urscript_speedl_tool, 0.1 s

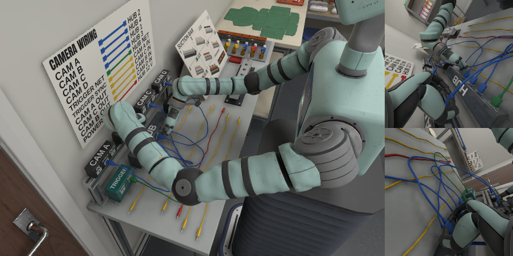R -95 795 747, -26 96 9, -32 0 -95, 6, tips 15 26 91, 15 51 92, 5 38 52. L -193 686 638, -21 97 8, -38 -1 -93, 3, tips 15 -27 91, 16 -49 92, 6 -38 53. Base. Camera 829, 0 72 70, 100 0 0

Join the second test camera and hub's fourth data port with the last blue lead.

speedl(in_tool([0.000, 0.000, 0.000, 0.00, 0.00, 0.00]), a=5) # right
rq_move(255) # right
set_thumb([0.000, 0.000, 0.000]) # right
set_index([0.000, 0.000, 0.000]) # right
set_middle([0.000, 0.000, 0.000]) # right
speedl(in_tool([-0.013, -0.002, 0.007, 0.07, -0.03, -0.06]), a=5) # left
rq_move(255) # left
set_thumb([0.000, 0.000, 0.000]) # left
set_index([0.000, 0.000, 0.000]) # left
set_middle([0.000, 0.000, 0.000]) # left
set_base([0.000, 0.000, 0.00])
